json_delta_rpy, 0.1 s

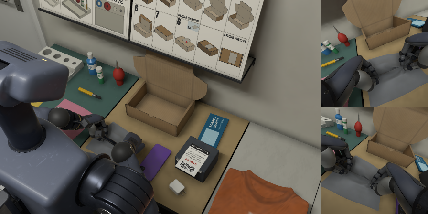R 383 30 13, 0 36 -93, 100 0 0, 0, tips 17 42 123, 18 56 124, 6 45 63, -10 43 56, -22 42 51. L 391 135 12, -2 -36 -93, -100 0 2, 0, tips 17 -38 121, 18 -53 121, 7 -44 70, -10 -40 61, -21 -40 56. Base. Camera -189 -482 1135, 56 34 -76, 50 -87 -2

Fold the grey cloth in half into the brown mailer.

{"left": {"position": {"x": -1.2, "y": -0.7, "z": -1.5}, "thumb": {"thumb_x": -0.4, "thumb_y": 2.9, "thumb_z": 1.1}, "index": {"index_x": -0.8, "index_y": -3.1, "index_z": 1.4}, "middle": {"middle_x": 0.0, "middle_y": -0.1, "middle_z": -1.9}, "ring": {"ring_x": 0.1, "ring_y": 0.0, "ring_z": -1.8}}}
